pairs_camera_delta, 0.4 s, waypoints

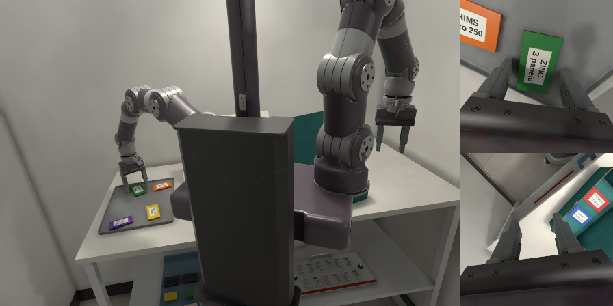R 470 -18 869, 8 91 40, -92 -9 37, 50. L -413 144 1311, 10 91 40, -84 29 -46, 73. Base. Camera 659, -9 -91 -41

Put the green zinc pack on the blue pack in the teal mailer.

R: position x=+1 y=+0 z=+0 | L: position x=+2 y=+13 z=+7 rotation rx=+0.3 ry=-0.1 rz=+0.3 | base forward=+0 left=+0 turn_left=+0.0
